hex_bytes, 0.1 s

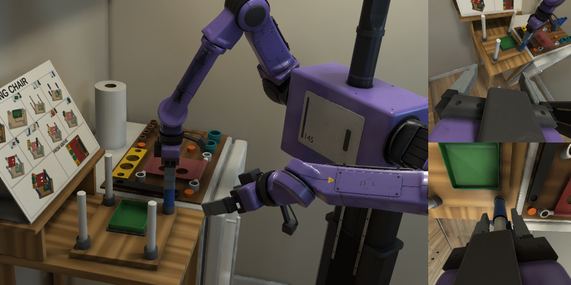R -71 754 1279, 0 100 0, -5 0 100, 50. L 68 596 940, -61 57 55, 67 0 75, 94. Base. Camera 1735, 3 44 90, 100 -7 0

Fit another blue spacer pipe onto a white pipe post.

8037F274E80080080078B800800800800800800000800800800
